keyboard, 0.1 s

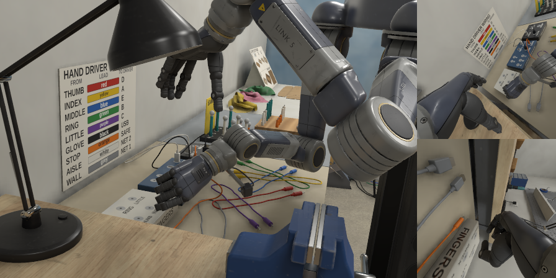R -88 422 913, -80 57 19, -22 1 -97, 9, tips 17 30 106, 18 64 108, 7 44 74, -10 41 66, -22 39 59. L -13 162 817, -5 100 -2, 69 2 -72, 96, tips 15 12 123, 21 -106 124, 4 -106 125, -13 -107 122, -28 -104 102. Base. Camera 500, 2 28 96, 100 -6 0

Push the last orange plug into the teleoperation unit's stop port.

R> f9 s1
